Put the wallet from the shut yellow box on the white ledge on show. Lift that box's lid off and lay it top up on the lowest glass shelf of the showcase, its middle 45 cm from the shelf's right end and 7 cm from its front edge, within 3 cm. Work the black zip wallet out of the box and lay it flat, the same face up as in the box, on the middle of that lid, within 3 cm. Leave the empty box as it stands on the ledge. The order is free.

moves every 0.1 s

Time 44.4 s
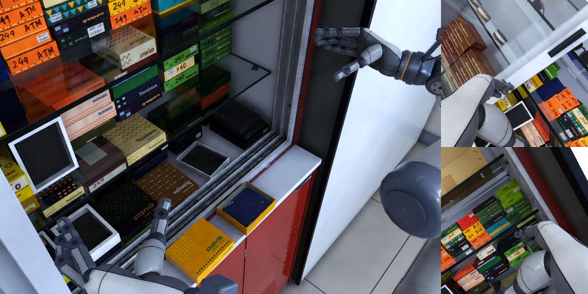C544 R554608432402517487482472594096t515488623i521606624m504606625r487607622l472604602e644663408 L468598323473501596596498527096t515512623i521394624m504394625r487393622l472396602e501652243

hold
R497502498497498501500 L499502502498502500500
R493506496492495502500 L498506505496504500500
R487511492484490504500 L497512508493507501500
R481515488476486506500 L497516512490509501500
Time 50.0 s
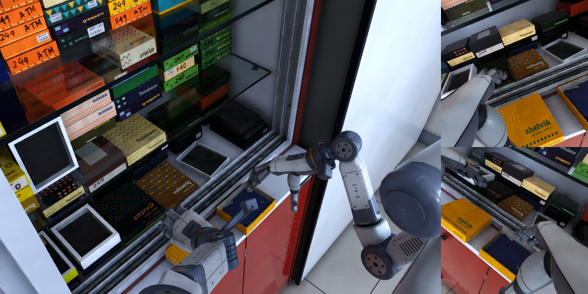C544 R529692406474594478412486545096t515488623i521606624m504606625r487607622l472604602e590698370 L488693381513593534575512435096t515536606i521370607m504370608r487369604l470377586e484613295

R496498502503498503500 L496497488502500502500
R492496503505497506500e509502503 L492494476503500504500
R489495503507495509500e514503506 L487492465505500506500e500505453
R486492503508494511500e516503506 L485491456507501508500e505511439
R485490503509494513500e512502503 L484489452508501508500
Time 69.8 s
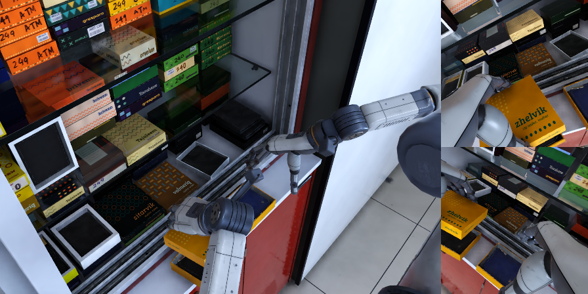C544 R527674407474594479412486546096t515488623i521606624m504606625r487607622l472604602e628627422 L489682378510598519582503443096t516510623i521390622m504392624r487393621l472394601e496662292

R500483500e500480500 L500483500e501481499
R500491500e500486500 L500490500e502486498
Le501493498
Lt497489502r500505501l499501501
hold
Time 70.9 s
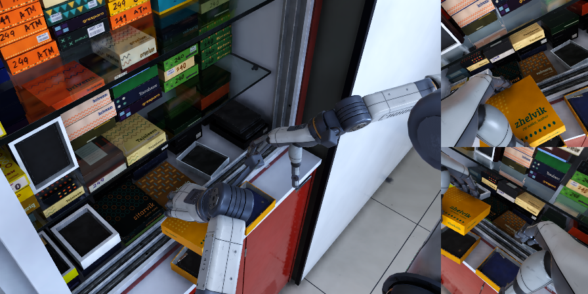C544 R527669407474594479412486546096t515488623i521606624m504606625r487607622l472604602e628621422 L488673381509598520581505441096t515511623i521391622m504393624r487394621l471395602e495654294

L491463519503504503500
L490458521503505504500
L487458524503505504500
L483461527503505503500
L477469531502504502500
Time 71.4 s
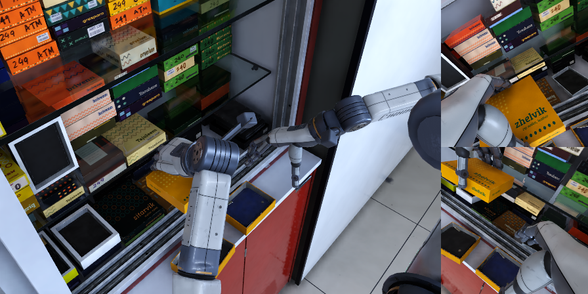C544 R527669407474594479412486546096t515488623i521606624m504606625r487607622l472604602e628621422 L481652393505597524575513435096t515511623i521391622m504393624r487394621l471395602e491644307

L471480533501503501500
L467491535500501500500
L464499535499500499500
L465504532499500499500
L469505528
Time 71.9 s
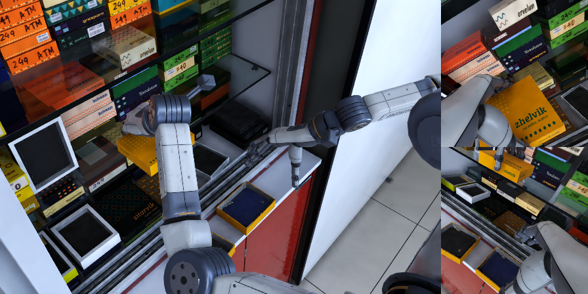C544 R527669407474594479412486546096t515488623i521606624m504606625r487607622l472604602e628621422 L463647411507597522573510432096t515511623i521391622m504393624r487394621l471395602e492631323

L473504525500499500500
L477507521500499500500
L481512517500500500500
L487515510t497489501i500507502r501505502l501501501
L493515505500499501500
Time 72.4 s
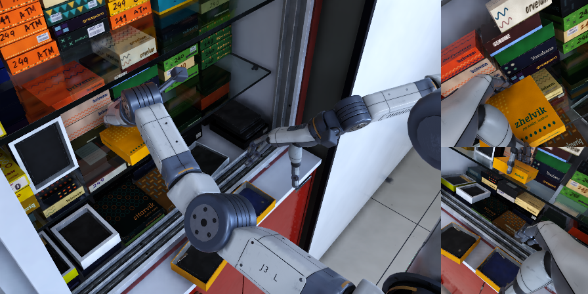C544 R527670407474594479412486546096t515488623i521606624m504606625r487607622l472604602e628621422 L452651421509597522573509432096t515510623i521391622m504393624r487394622l472395602e500618336

L497511502
hold
Lt497492501i500509503m500505501r501507502l500502501
L499500499
hold
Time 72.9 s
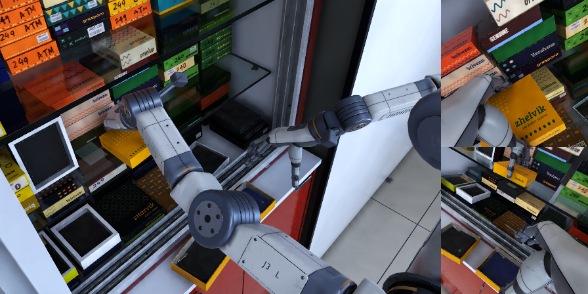C544 R527669407474594479412486546096t515488623i521606624m504606625r487607622l472604602e628621422 L451654422508597522573509432096t516509623i521390622m504392624r487393622l472396602e500618337

Rm500497500
Ri498500500m500480498r500487501l500497502
Ri496500500m500453483r500460494l502476507
Ri495500500m502445459r502440468l506444494
Rm503463455r503451451l507440465 Lt495491501r501506501l499500500
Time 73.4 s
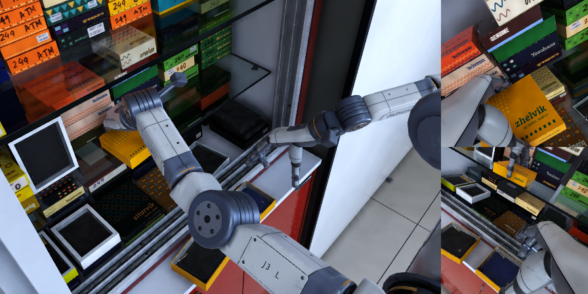C544 R527669407474594479412486546078t515488623i517606624m504557606r487562612l474573609e628621422 L451654421508597521573509432096t516509623i521390622m504392624r487394622l472396603e500618337

Ri498500500m502487469r503478455l504465454
Rl501493468
Rl500501487
Rr500500498 Lt495493501i500508502m501504500r501505501
Rr500500499l501500498 Lt498496500i500503501m500502500r501502501
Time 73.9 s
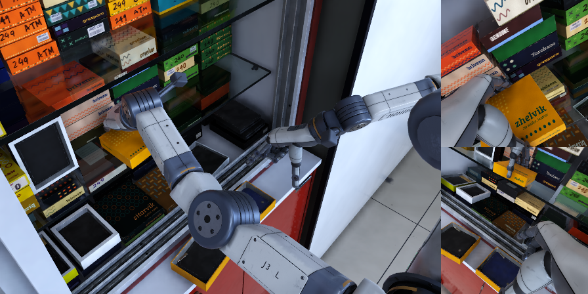C544 R527669407474594479412486546072t515488623i515606624m506544575r490540567l478539561e628621422 L451654421508597521573509432096t516510623i521391622m504392624r487394622l472396602e500618337

Rl500500498 L500499500t501500500i500499500m500499500r500499500
Lt501502500i500497499m500497499r500497499l500498499
Rl500500499 Lt500504499i500495497m500495497r500497498
L499497500503500502500t499510496i500491493m500491494r500493495l501494496
L500495500506500506500t499510495i500494496m500494496r500494496
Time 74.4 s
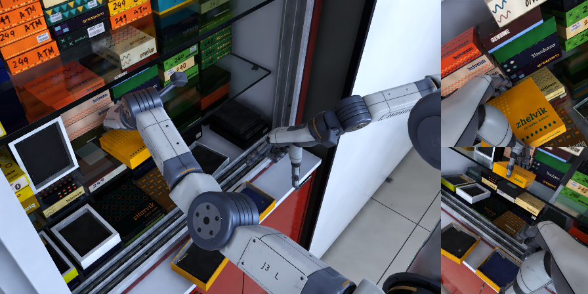C544 R527669407474594479412486546072t515488623i515606624m506544575r490540566l479539559e628621422 L451653422506597523573511433096t516515622i521385618m504387621r487389620l472394601e499620336

L501494499509500510500t499506496i500500501m500499500l500496497
L501493498511500512500t500501499i500505504l499496497e487529475
L500493500511500511500t500499500l499497498e490520479
L498494503510501510500i500502501e496515487
L496494505509501509500e499511493
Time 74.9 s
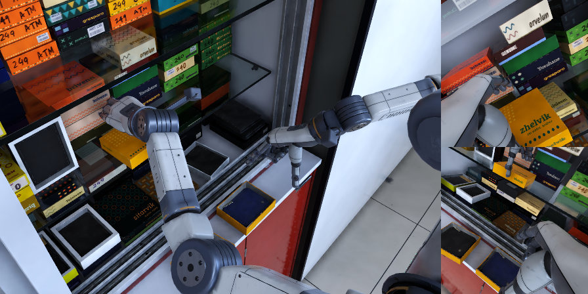C544 R527669407474594479412486546072t515488623i515606624m506544575r490540566l479539559e628621422 L450649422487591540568538437096t515521618i521386620m504386621r487385617l472388597e494633325

L495495505508500508500
L496496504506500506500
hold
hold
hold
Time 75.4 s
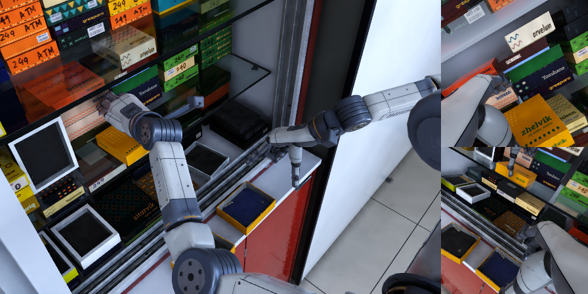C544 R527669407474594479412486546072t515488623i515606624m506544575r490540566l479539559e628621422 L448647424479585548564549440096t515521618i521386620m504386621r487385617l472388597e494635324

R496504498500499499500t500505501i500496501 L505496495
R492508496501498498500 L511492489
R489511495501498497500t500505501i500496501 L519492480500500498500
R488511495501499497500 L526495473499500495500
R488511495502499497500 L531498467499500492500
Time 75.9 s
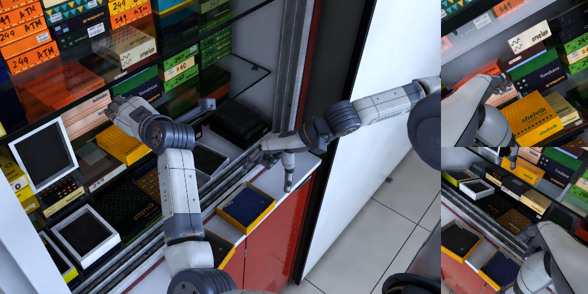C544 R523674405478595479411489543064t515493624i515601625m506544575r490540566l479539559e622624423 L456644416482586548565547441096t515520618i521386620m504386621r487385617l472388597e492640316

R488511495502498498500 L534502463499501491500i500502501r500501501l500501501
R488511494501498498500 L536505461498501490500t500496501i500504501m500501500e496513468
R488511494501499497500 L535507461498501489500t500499500i500501500m501500500e497511469
R488511495502499497500 L531514462498501488500t500498501i500501501m500501501e501513468
R488511495502498498500 L526524463498501487500t500495502i500503501m500502501e504515466
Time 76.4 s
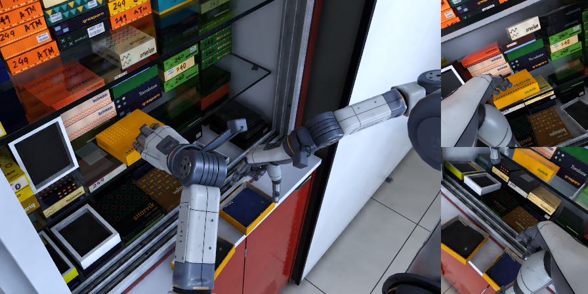C544 R517680402484597482409492540063t515494624i515600625m506544575r490540566l479539559e612627424 L475648396498588547572534439096t515519619i521388620m504386621r487386618l472389598e492648299

R488511495501498498500 L519534467498501487500t500492503i500505502m500503501e507515464
R488511495501499497500 L511542472498501487500t500502500i500498499m500499500
R488511495502499497500 L506547475498501486500m500499500
R488512495502498497500 L503548477498501487500
R488512495501498497500 L502549477498500487500t500502499
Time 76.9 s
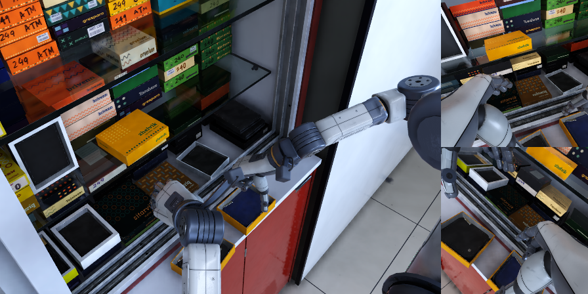C544 R510686399489598484407496537063t515494624i515600625m506544575r490540566l479539559e602630422 L483670380520588544577514438096t515518620i521388620m504387622r487386618l472389598e497656280

R488511495501499498500 L502548478499500488500
R488511495501499498500 L502545481499501490500
R488511495502498498500 L502541486499500493500
R489510495502498498500 L502532492
R491509495501499498500 L502522497500500499500
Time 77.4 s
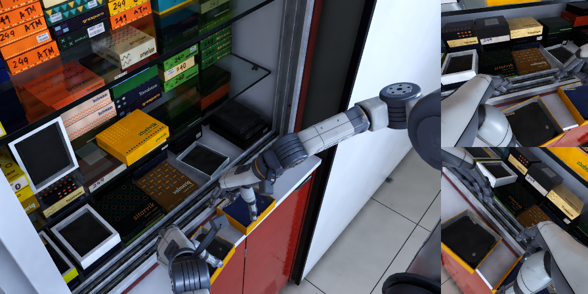C544 R504692396494599486406499534063t515494624i515600625m506544575r490540566l479539559e593633420 L484693371534584543578501437096t515519619i521388620m504387622r487386618l472389598e504659269

R495505497 L501511499
R498502499
R500500500500500500500
hold
R500500500 L500501500
R498504496502500499500 L500506500500499500500
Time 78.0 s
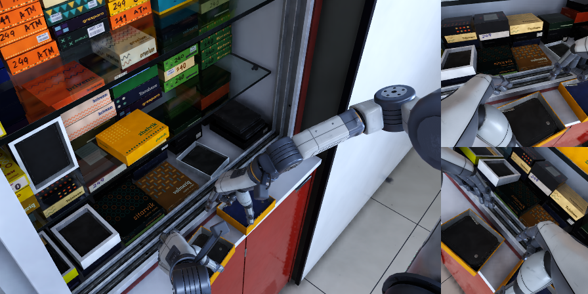C544 R503694395496599486406500534063t515494624i515600625m506544575r490540566l479539559e591633419 L484696371534584543578501437096t515519619i521388620m504387622r487386618l472389598e504660269

R496509491504499497500 L499512500500498500500
R493514485507498495500 L498516500500497500500
R492517482508497495500 L498519500500497500500
R494516484506498496500e480505489 L499517500500498500500
R495513489503500498500e486503492 L500514500
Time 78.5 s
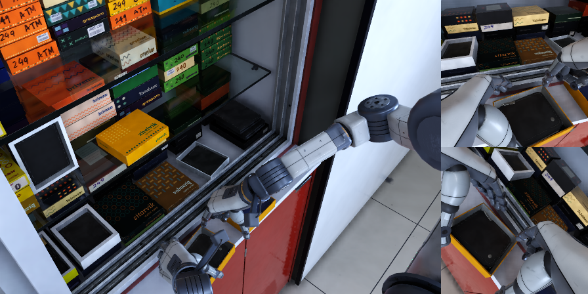C544 R500701388503600497405504531063t515494624i515600625m506544575r490540566l479539559e582637414 L484704371532584544580501441096t515519619i521388620m504387622r487386618l472389598e507663270

R497507495502500499500 L500512500
R500502498 L500510500
R500500500
R500500500
L500500500
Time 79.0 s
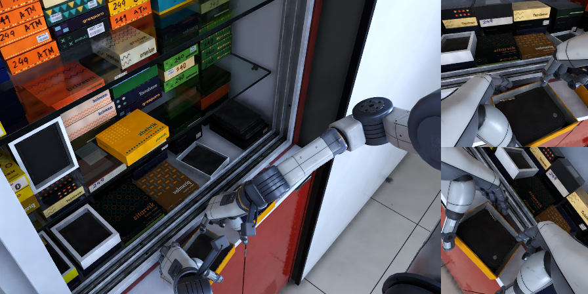C544 R499703387504600499405504531063t515494624i515600625m506544575r490540566l479539559e580637413 L484708371532584544581501441096t515519619i521388620m504387622r487386618l472389598e509664270

Lt500496503i500505503m500505503r500506503l500509506
Lt500495503
Lt500494503i500506503m500505503r500506503
Lt500493502i500505502m500506501r500505501l500503502
Lt500494502i500504502m500506501r500505501l500504502
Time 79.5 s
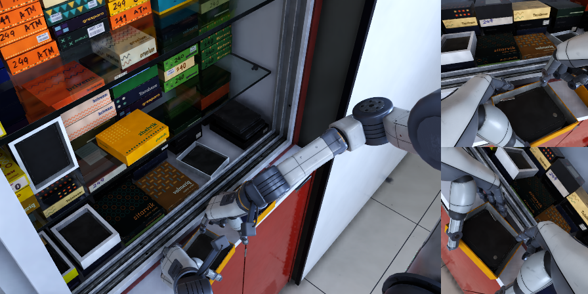C544 R499703387504600499405504531063t515494624i515600625m506544575r490540566l479539559e580637413 L484708371532584544581501441096t515513623i521394624m504393625r487394621l472398604e509664270

Lt500501500r500505500
Li500498499m500505500r500505500l500503501
Lt500496501i500501500m500501500r500503500l500499500
Lt500484504i500505502m500501501r500501500
Lt500475505i500510503m500503501r500502500
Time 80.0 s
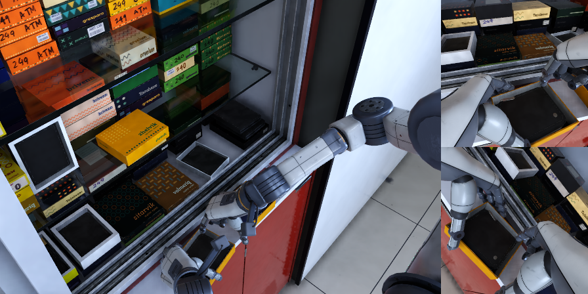C544 R499703387504600499405504531063t515494624i515600625m506544575r490540566l479539559e580637413 L484708371532584544581501441096t516513623i521395624m504397625r487399621l472401605e509664270

Lt499476504i500511503m500506500r500504501
R500501500 Lt498476504i500514504m500510500r500505501l500502501
R499505499 Lt498478504r500506501
R499509498
R500510497 Lt498478503i499513503r501505501
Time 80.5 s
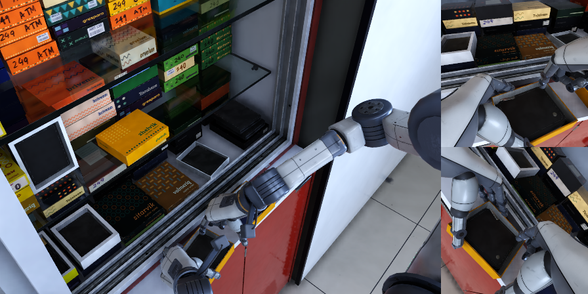C544 R499705387504600499405504531063t515494624i515600625m506544575r490540566l479539559e579638412 L484708371532584544581501441096t516508624i521396625m504398625r487399622l472402606e509664270

R501508497
R501504496
R502503494i500499500
R503502492i500498501
R503502492i501497501
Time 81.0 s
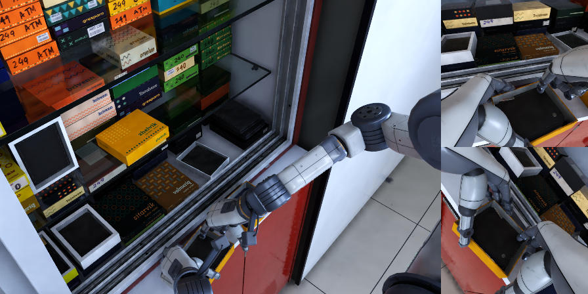C544 R500706384503600499405503531064t515494624i514602624m506544575r490540566l479539559e579640411 L484708371532584544581501441096t516508624i521397625m504398625r488399622l472402606e509664270

hold
Ri502496501
R501501498i502495502
hold
Ri502495502
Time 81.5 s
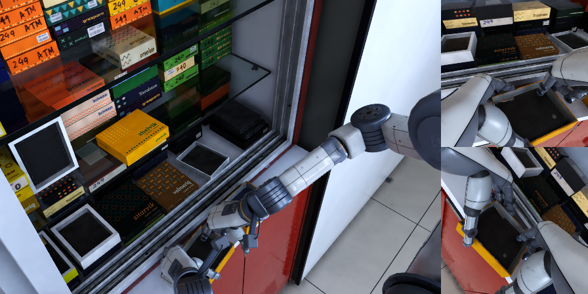C544 R500706383503600499405503531064t515494624i514601625m506544575r490540566l479539559e579640411 L484708371532584544581501441096t516508624i521397625m504398625r488399622l472402606e509664270

R502502499i502495502
R504502499
R505502499i502495501
R504501499
R502498500i501494501
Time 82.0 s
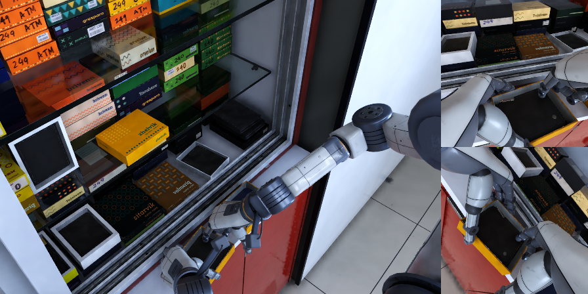C544 R501706383503600499405503531063t515494624i516600625m506544575r490540566l479539559e580640411 L484708371532584544581501441096t515508624i521397625m504398625r488399622l472402606e509664270

R499496502
R496497508
R494499512i499502500
R495500513i499504499
R495500512 Lt498478503
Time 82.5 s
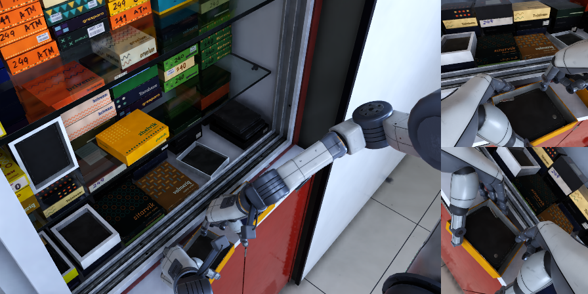C544 R499705388504600499405504531062t515494624i516598626m506544575r490540566l479539559e580639412 L484708371532584544581501441096t515508624i521397625m504398625r488399622l472402606e509664270

R497502509
R498504504
R500506501
R500506500
R500505500i500501500
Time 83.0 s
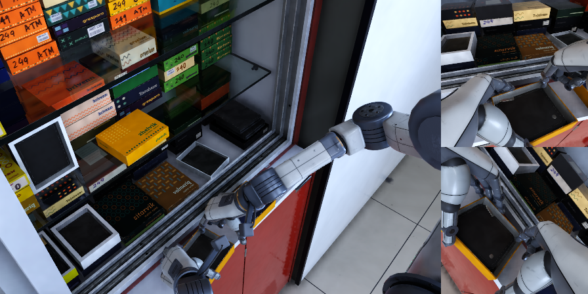C544 R499707390504600499405504531062t515494624i515599625m506544575r490540566l479539559e580639412 L484708371532584544581501441096t515508624i521397625m504398625r488399622l472402606e509664270

hold
hold
Ri500502500
hold
R501502499499500497500
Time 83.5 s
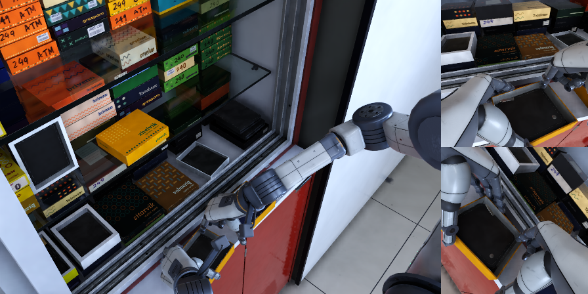C544 R499708390504600499405504531063t515494624i515600626m506544575r490540566l479539559e580640412 L484708371532584544581501441096t515508624i521397625m504398625r488399622l472402606e509664270

R501502499498500495500
R500504499498500495500
R500505499498500496500
Ri501500500
hold
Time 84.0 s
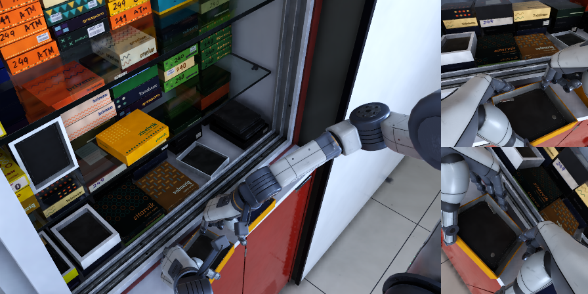C544 R499708389509600497405510531063t515494624i514600625m506544575r490540566l479539559e578639411 L484708371532584544581501441096t515508624i521397625m504398625r488399622l472402606e509664270

R500502499
Ri502500500
hold
R502501497
R502500495i501502499
R501499495i501502499
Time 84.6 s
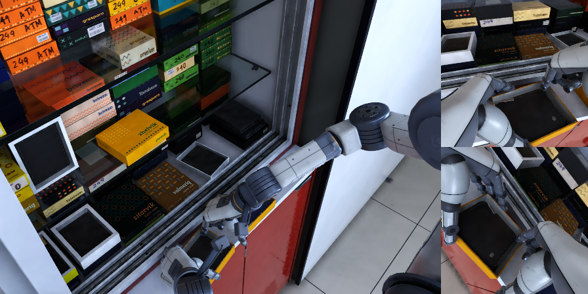C544 R499708389509599497406510532063t515494624i515599626m506544575r490540566l479539559e578639411 L484708371532584544581501441096t514509624i521397625m504399625r488399622l472402606e509664270

R500498495i501503498 Lt499479504i500510503m501508501r500505501
R500496495i502503498e497494501
R500493496i502505497e497493502
R499492497i502506497
R499492497
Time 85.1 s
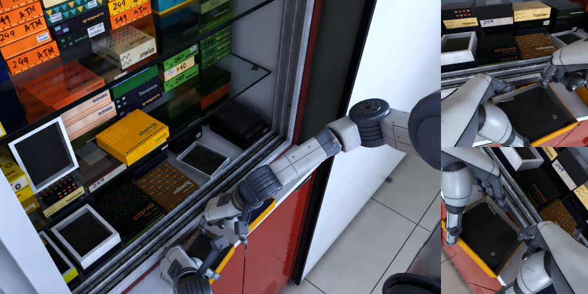C544 R499706388510599497406511532065t515494624i514603623m506544575r490540566l479539559e578637412 L483708371532584544581501441096t515510624i521397625m505399626r487400622l472402606e508664270

R498492497i502502499
R498493497i503498501
Ri503496502
Ri503496502
hold
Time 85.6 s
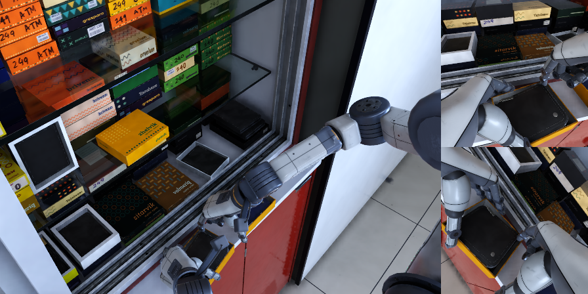C544 R499704388510599497406511532063t515494624i515601624m506544575r490540566l479539559e577636412 L483708371532584544581500441096t515510624i521397625m505399626r487400622l472402606e508664270

hold
R500498497497501502500i502499501
R500497497494503504500
R500497496493504506500i502499501
R500497496494504507500 Lt500477504i499509502m500507500r500504501
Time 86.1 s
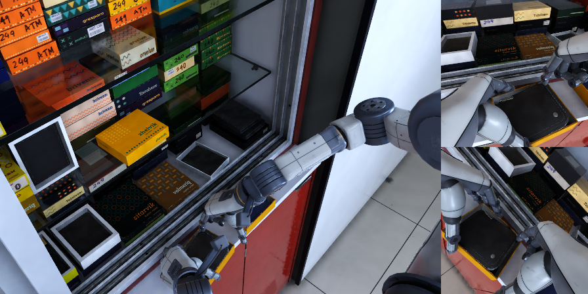C544 R499703387503599489407507537063t515494624i515601625m506544575r490540566l479539559e580637413 L483708371532584544581501441096t515510624i521397625m505399626r487400622l472402606e508664270

R499497495494505507500
R499497495494506507500i502498501
R499496495495506507500
R500497495496505507500
R499498496497503505500
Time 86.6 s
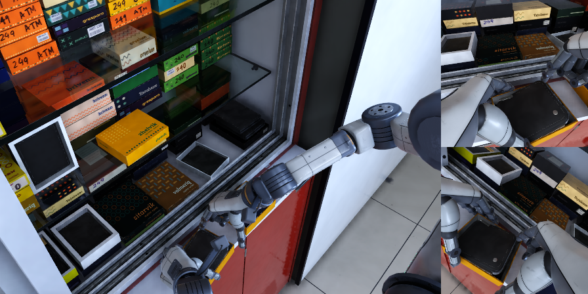C544 R498701386490598481412500547063t515494624i515601625m506544575r490540566l479539559e586641414 L483708371532584544581501441096t515509624i521397625m504399626r487400622l472402606e508664270

Ri502497501
hold
R500500497
R500500497499500501500
R500499496498503503500
R499498494497505506500
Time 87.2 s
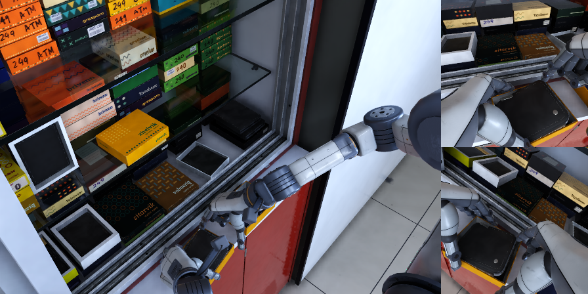C544 R498701386487597480413498549063t515494624i515600625m506544575r490540566l479539559e587643413 L484708371532584544581501441096t515509624i521397625m504399626r487400622l472402606e508664270

R499498494497506507500
R499498493497507508500
R499498493497507508500
R498498493498507508500
R498498493498507508500
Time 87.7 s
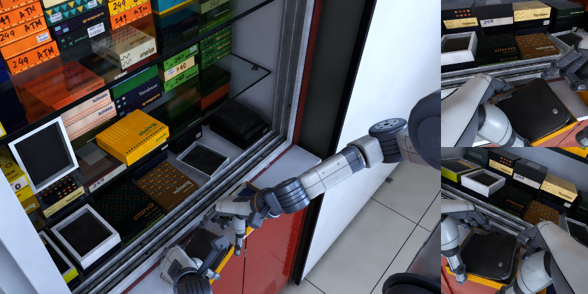C544 R497700383471593479422490561063t515494624i515600625m506544575r490540566l479539559e591649411 L483708371532584544581501441096t515509624i521397625m504399626r487400622l472402606e508664270

R498498493498506508500i502497501
R498499495499504505500
hold
Lt498479503
Ri502497501
R499500497500499501500
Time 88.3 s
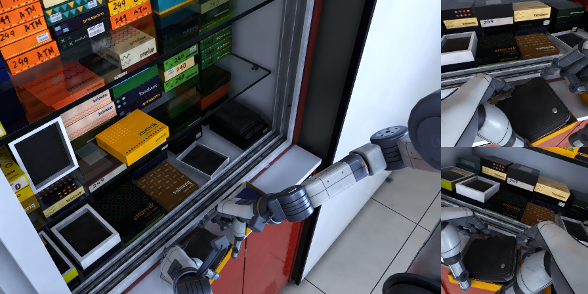C544 R496700382463591480427485567063t515494624i515600625m506544575r490540566l479539559e593653409 L483708371532584544581501441096t515509624i521397625m504399626r487400622l472402606e508664270

R499501496500501502500e499501499
R499501495501503502500i501497501
R499501495501504503500i501496501
R498502496501504503500t500505500i501498501
R497501498500503502500i500499500
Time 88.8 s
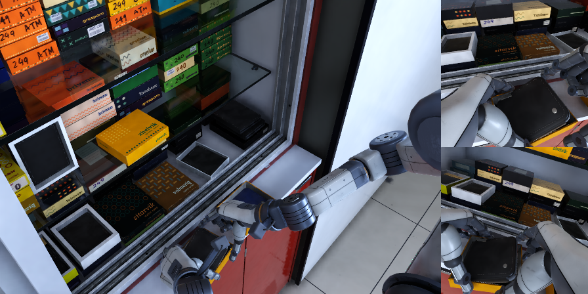C544 R496700381458589484432481571062t515495625i515600625m506544575r490540566l479539559e592655407 L483708371532584544581501441096t515509624i521397625m504399626r487400622l472402606e509664270

R496499500t500504500
R497499501t499504500i500501500
R498499500500499500500t500505500
Ri501504499
R499500500t500504500
